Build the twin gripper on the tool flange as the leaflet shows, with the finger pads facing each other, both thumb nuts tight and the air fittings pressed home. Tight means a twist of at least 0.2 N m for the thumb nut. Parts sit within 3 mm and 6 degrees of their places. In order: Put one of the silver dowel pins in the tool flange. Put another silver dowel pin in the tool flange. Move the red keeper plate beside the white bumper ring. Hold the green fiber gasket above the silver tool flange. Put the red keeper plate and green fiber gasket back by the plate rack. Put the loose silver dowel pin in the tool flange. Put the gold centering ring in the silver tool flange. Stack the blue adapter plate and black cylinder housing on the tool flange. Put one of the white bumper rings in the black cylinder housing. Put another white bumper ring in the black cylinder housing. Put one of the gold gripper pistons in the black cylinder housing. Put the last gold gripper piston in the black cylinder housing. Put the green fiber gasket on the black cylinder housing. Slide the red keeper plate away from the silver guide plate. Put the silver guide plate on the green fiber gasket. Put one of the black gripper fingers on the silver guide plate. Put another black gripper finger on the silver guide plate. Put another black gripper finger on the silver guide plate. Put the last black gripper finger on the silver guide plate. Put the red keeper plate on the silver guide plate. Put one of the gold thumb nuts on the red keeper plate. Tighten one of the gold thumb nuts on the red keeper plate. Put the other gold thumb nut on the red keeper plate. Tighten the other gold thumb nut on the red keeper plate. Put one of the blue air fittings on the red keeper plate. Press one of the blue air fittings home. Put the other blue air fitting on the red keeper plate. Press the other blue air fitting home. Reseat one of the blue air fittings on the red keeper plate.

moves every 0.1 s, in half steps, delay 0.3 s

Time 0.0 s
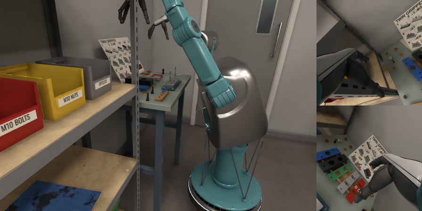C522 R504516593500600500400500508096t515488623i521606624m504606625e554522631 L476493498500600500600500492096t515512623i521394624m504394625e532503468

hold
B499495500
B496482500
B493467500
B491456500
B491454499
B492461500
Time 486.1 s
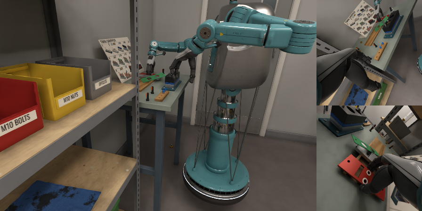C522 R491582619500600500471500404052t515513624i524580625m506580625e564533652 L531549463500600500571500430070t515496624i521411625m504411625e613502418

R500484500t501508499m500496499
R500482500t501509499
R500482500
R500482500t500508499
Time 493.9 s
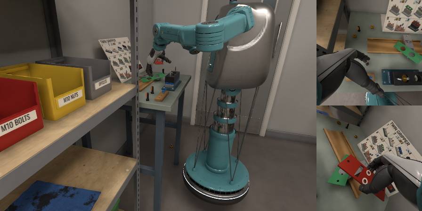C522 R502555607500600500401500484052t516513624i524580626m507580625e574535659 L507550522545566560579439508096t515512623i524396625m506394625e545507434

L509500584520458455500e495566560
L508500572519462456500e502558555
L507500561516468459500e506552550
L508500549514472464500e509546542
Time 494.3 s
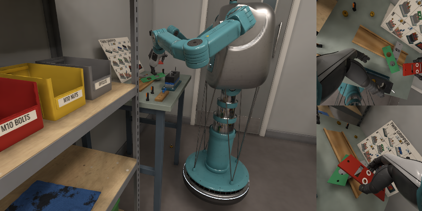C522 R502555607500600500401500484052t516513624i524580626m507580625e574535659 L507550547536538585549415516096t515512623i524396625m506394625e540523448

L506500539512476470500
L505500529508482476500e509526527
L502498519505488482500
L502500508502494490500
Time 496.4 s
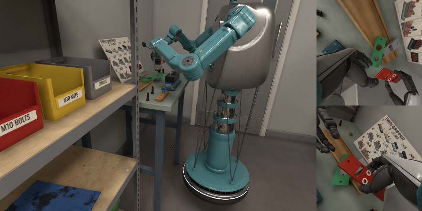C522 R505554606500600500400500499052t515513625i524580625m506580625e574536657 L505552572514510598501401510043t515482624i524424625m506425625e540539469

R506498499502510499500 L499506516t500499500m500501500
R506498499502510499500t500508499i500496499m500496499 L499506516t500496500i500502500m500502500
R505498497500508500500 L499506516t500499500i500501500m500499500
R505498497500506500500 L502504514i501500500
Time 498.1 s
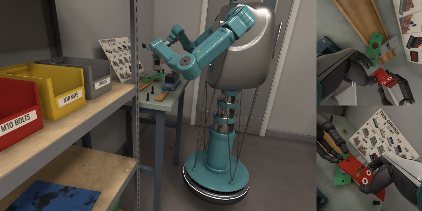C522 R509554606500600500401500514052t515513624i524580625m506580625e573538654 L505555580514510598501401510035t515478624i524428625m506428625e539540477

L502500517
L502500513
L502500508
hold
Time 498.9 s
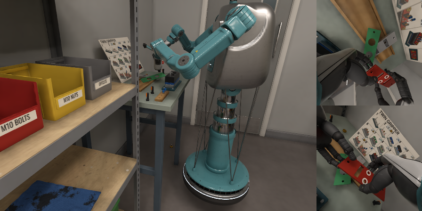C522 R509554606500600500401500514052t515513625i524580625m506580625e573538654 L505555586514510598501401510035t515478624i524428625m506428625e538540482

Lt500495500i500505500m500505500
Lt500495500i500505500m500505500
Li500505500m500505500
Lt500496500i500505500m500505500
Lt500496500i500505500m500505500
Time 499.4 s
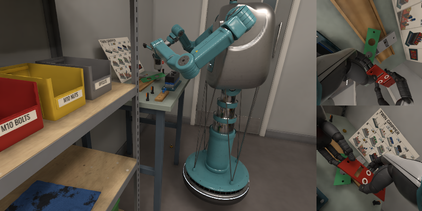C522 R509554606500600500401500514052t515513625i524580625m506580625e573538654 L505555586514510598501401510025t515473624i524433625m506433625e538540482

Lt500495500i500505500m500505500
Lt500495500i500505500m500505500
Lt500495500i500506500m500505500
Lt500495500i500506500m500505500
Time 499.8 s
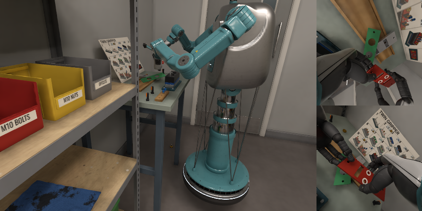C522 R509554606500600500401500514052t515513625i524580625m506580625e573538654 L505555586514510598501401510014t515468624i524439626m506439625e538540482

Lt500495500i500506500m500505500
Lt500494498i499504499m500503499
Rt500507500i500496500 Lt502480492i497509495m499508495
Lt504468484i496515492m499513491
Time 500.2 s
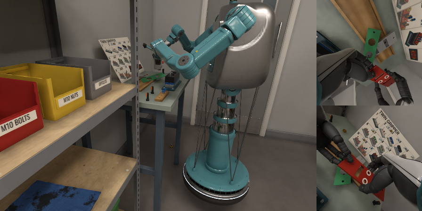C522 R509554606500600500401500514052t515513625i524580625m506580625e573538654 L505555586514510598501401510004t515463625i524445626m506445626e538540482

Rt500508499 Lt505466481i496517491m498515490
Lt506467483i496518492m498516491
Rt500509499 Lt506469483
hold
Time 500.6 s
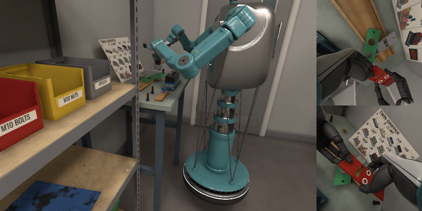C522 R509554606500600500401500514052t515513625i524580626m506580625e573538654 L506555586514510598501401510000t514460624i524447625m507447625e538540482

Rt500508499 Li498519491
hold
hold
L499498498
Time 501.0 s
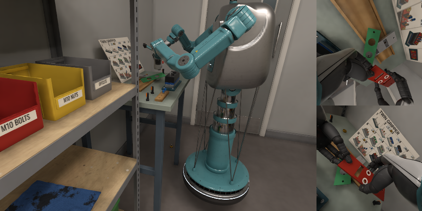C522 R509554606500600500401500514052t515513625i524580626m506580625e573538654 L505555586514510598502401510000t513459623i520447626m506447625e538540482

Li494517492
Rt500507500
Rm500497500
hold
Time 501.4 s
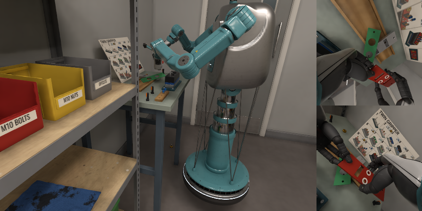C522 R508554606500600500401500514052t515513624i524580626m506580625e573538654 L506555586514510598501401510000t515459623i525447625m506447625e538540482

hold
Rt499504500i500498500m500498500
Rt500499500i500499500m500500499
R500500500i500501500m500501500 Lt505468483i491517491
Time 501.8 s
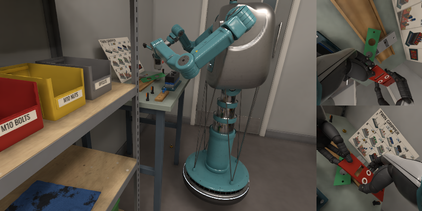C522 R508554606500600500401499514052t516513625i524580626m506580625e573538654 L505555586514510598501401510000t516460624i529448625m506447625e538540482

Rt500498500i500502500m500502500
Rt500498500i500503500m500503500
Rt500497500i500503500m500503500
Rt500493500i500507500m500507500
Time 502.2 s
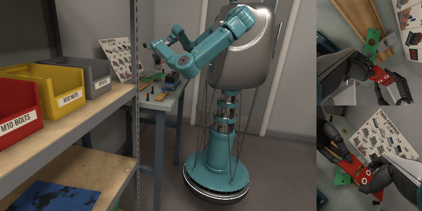C522 R509554606500600500401500514055t516512625i524581626m506581625e573538654 L505555585514510598501401510000t515460623i525447625m506447625e538540482

Li498520490m499513492
Rt499496499 Lt503473487i499518492m499510494
hold
Lt502475489i498516493m499509495
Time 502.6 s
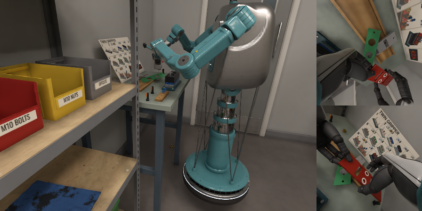C522 R508554606500600500401500514064t516507625i525587626m506586625e573538654 L505555585514511598502401510000t516460623i521446625m506449624e538540481

Ri499500500 Lt502478490i500516493m502507496
R500496500
R500490500 Lt501476489i494512494m500509495
R500480500
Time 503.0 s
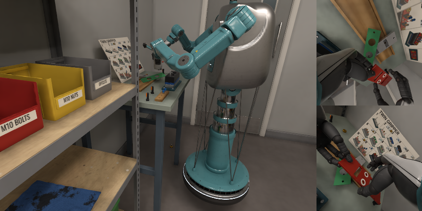C522 R508554606500600500401500514069t515505624i525589626m506589625e573538654 L505555585514511598502401510000t517460624i524447626m504448624e538540481

R500474500
R500470500
R500468500
R500472504 L499498494
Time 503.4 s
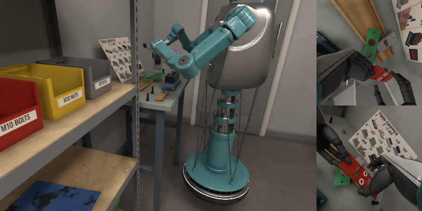C522 R508551606500600500401500514069t515505624i524589626m506589625e572538654 L505555585514510598501401510000t516460624i523447625m505447624e538540481

R499484512 L497498484
R495492518 L492496470
R494494520 L491492458
R496494520 L491488453498500501500
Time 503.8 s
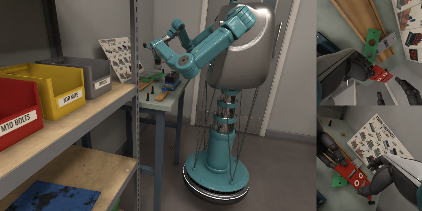C522 R508545607500600500401500514069t515505624i524589626m506589625e569535654 L505555584514510598502401510000t516460624i522447625m505447624e538540480

R497496517 L493482452494502501500t501475489i498515493m501510495
R496496520 L494476454490504503500t502472487i497517493m500512495
R496496520 L494474456486506502500t502469484i497518491m500513493
R496494520 L493470457486506502500t502467483i495517492m499514492
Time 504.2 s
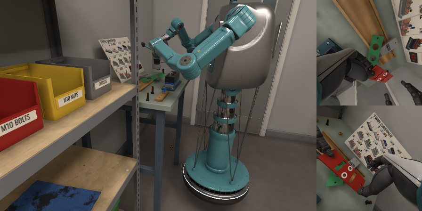C522 R507543611500600500401500514069t515505624i524589626m506589625e570534656 L503552574514513598502401513000t516460624i523447625m505447624e538538473

R495494518 L494468456486506502500t503467483m500515492
R495494518 L497468457484506503500i497518491m500514492
R496494520 L496468460484506503500
R496496515 L497466461484506503500
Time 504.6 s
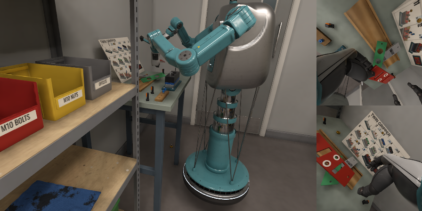C522 R506542615500600500401500514069t515505624i524589626m506589625e572532659 L502546564518524595505403523000t514460624i521447625m502448624e535532468

L497466461485506505500
L499466461486506502500i494515492
L499466461486506502500
L498466463484506503500
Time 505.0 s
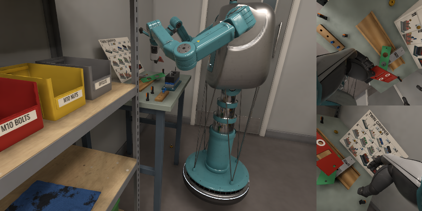C522 R506541618500600500401500514069t515505624i524589626m506589625e572532660 L502540556521536591509407535000t516460624i526449625m509447625e531525465

L498466463484506503500
L500468467486506502500
L500474473490504503500e492468488
L501484484494502501500
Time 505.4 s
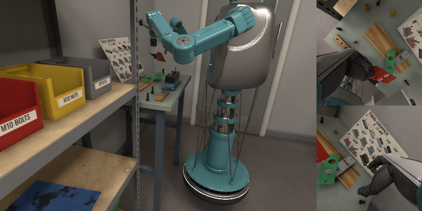C522 R506541618500600500401500514069t515505624i524589626m506589625e572532660 L501533548523546586513411544000t514460624i522448625m509447625e529520463

hold
hold
hold
hold
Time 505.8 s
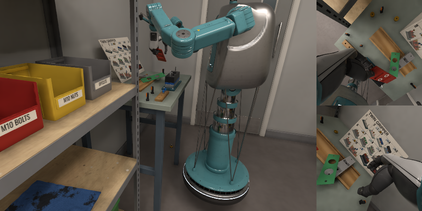C522 R506541618500600500401500514069t515505624i524589626m506589625e572532660 L502529543524552582515415550000t514460624i522448625m509447625e528513461

Lt506468483i497516492m496516491 B499501500
B491501500
B477500500
Lt507468483i493512494 B467499500
L509494500501500502500 B468500500
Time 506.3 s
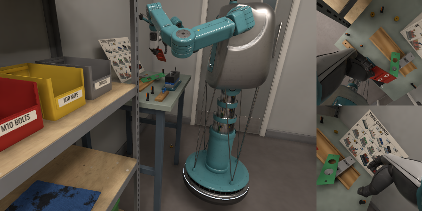C522 R506541618500600500401500514069t515505624i524589626m506589625e573532660 L502529543525552582515415550000t514460624i523449625m508447625e528513461

L500498500 B479500500
Lt509468483i495516492
hold
hold
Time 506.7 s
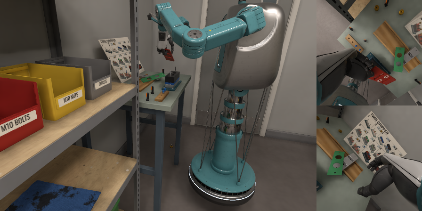C522 R519541616499600500401499514069t515505624i524589626m506589625e584532658 L515529541524552582515415550000t512459623i524448625m505446625e540513459

R503498501
hold
hold
hold
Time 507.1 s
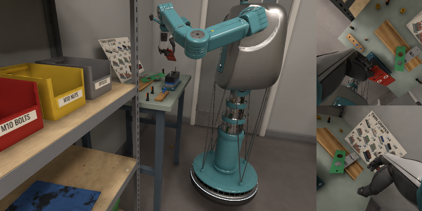C522 R519542616500600500401500514069t515505624i524589626m506589625e586532658 L515529541524552582515415550000t513459623i523448625m505446625e542513459

hold
R502500499502496499500
R502502499506490499500 Lt510469484i496518492
R503504496511484499500
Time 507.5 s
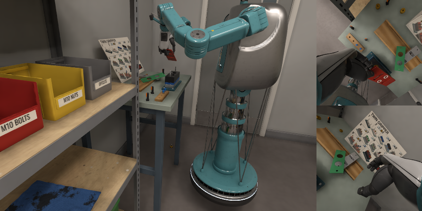C522 R519541616500600500401500514069t515505624i524589626m506589625e586532658 L515529541524552582515415550000t513459623i523448625m505447625e541513459

R505504496517478498500e496498500
R505504496521470497500
R506506495524464495500e496496500
R506508495529458495500
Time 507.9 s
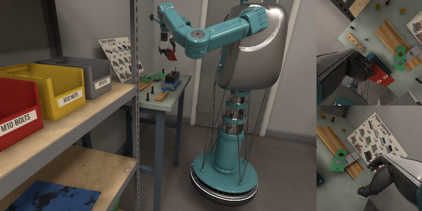C522 R520542616500600505400500507069t515505624i524589626m506589625e586531659 L515529541524552582515415550000t514459623i522447626m505447625e542513459

R506510495533452495500e496494502
R505508496535446494500
R506508495537442493500e495492503 Li497519490m500514491
R505510497541438493500
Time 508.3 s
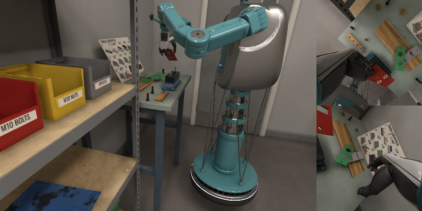C522 R521543616499597523402504481069t515505624i524589626m506589625e585530659 L515529541524552582515415550000t514459623i522447626m505448625e541513459

R503510496544434494500e495490503
R503508496546430494500
R502508495548426493500e495490503
R499508494549424492500
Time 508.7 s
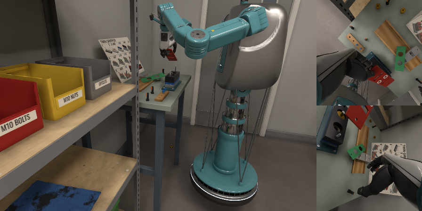C522 R522545616485585551423522440069t515505624i524589626m506589625e584527660 L515529541524552582515415550000t514459624i523447625m505448624e541513459

R496508491548424493500e495488503
R496508491548424494500
R497508490548422494500e495490504
R497510488548422493500
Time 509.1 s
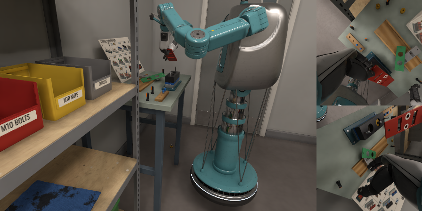C522 R521546615460568562459547422069t515505624i524589626m506589625e583525661 L515529541524552582515415550000t514459624i523447625m505448624e542513459

R497510484546424494500
R498510481544426494500e497488504
R499510480541428493500
R502512481539430493500
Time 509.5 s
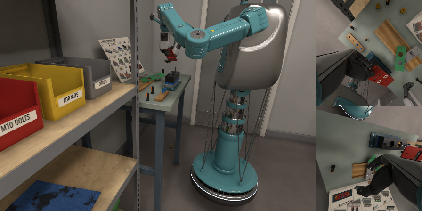C522 R519547612429549550506575434069t515505624i524589626m506589625e582522662 L515529541524552582515415550000t514459624i523447625m505448624e541513459

R505514482537434493500e500492504
R505514482533438495500
R505514482531444494500
R506512484527448496500
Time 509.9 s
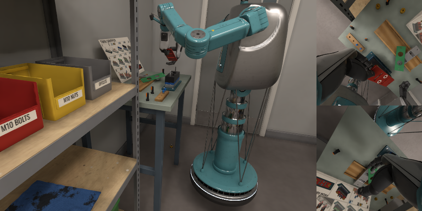C522 R518549607411542520536589473069t515505624i524589626m506589625e581519663 L515529541524552582515415550000t514459624i523447625m505448624e542513459

R508512485522454496500
R509510487520460495500
R508510489516466497500e500502500
R505508493513474498500
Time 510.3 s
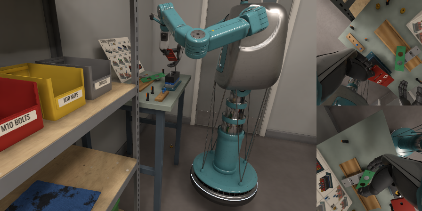C522 R520553602411544487542589516069t515505624i524589626m506589625e581517664 L515529541524552582515415550000t514459624i523447625m505448624e542513459

R505506496510482497500
R503504496505488497500
R501502497502494499500
hold
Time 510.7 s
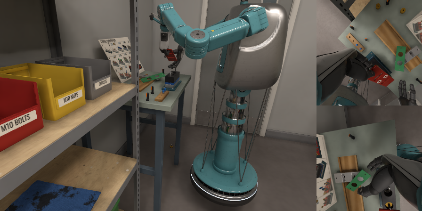C522 R522555599417548473538585535069t515505624i524589626m506589625e580516664 L515529541524552582515415550000t514459624i523447625m505448624e541513459

hold
R500504500t500507500i500496499m500494500 Lt507469483i496519490m500514492
R500512500t500513500i500490499m500489500
R501520502t500514500i500489500m500488500
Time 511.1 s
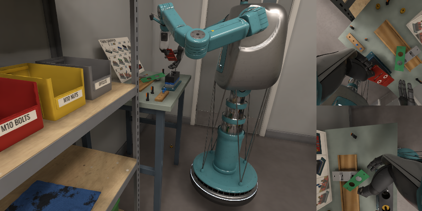C522 R522555598419550470537584538069t515505624i524589626m506589625e580516664 L515529541524552582515415550000t514459624i523447625m505448624e541513459

R501524502t500512500i500487500m500488500
R501526502t500501500i500499500m500499500
R500526500t500506499i500496499m500497499
R500526500t500501500i500497500m500496500
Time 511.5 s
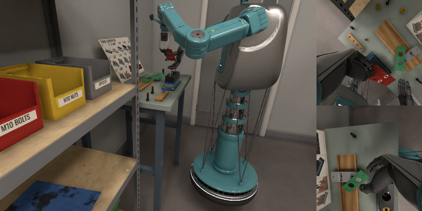C522 R522558599418549470537585538047t515517624i524579625m506578625e581517664 L515529541524552582515415550000t514460623i524448625m506447625e541513459

R498524501t500503500m500495500
R497524499t500501501i500496501
R499524498t500503500i500499500
R499524498t501511498i500496499m500496499
